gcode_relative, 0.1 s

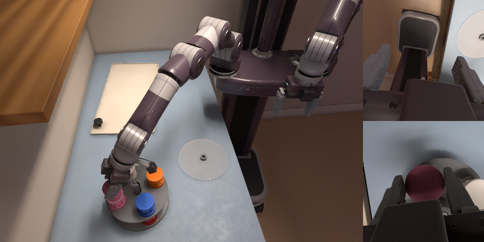R 542 -580 187, 9 -43 -90, -98 -21 0, 58. L 350 -7 323, 0 0 -100, 0 -100 0, 94. Base. Camera 914 -360 853, -70 0 -72, 0 100 0

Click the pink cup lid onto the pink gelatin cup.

T1 G91 G1 X0.1 Y0.0 Z-9.1 A0.0 B0.0 C0.0 S43.6
